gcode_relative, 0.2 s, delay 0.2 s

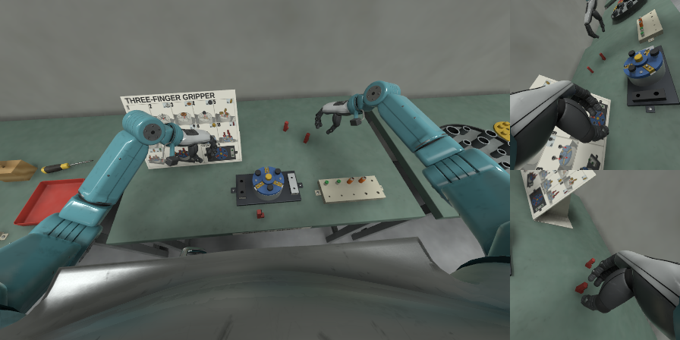R 579 -322 159, 0 1 -100, 81 58 0, 29, tips 16 25 124, 24 69 126, 6 69 125. L 466 139 171, 0 0 -100, -64 76 0, 30, tips 15 -24 124, 24 -70 125, 6 -69 125. Base. Camera 96 -5 651, 53 -4 -85, -8 -100 0

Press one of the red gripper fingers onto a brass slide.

T1 G91 G1 X0.0 Y0.0 Z0.0 A0.0 B0.0 C0.0 S29.3
M100 (base) 6.9 -5.4 1.5
